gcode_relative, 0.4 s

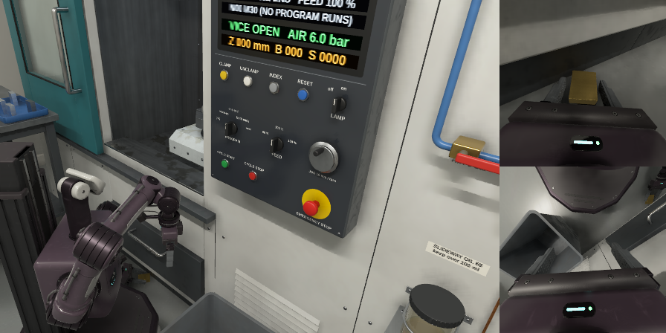R 321 -3 642, -7 1 -100, -18 98 2, 110. L 102 530 17, 87 15 -47, 17 -99 0, 64. Camera 464 -994 1474, 11 89 -45, 99 -10 5

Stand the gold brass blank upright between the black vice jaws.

T2 G91 G1 X2.4 Y0.5 Z-1.3 A0.4 B0.0 C0.0 S23.6
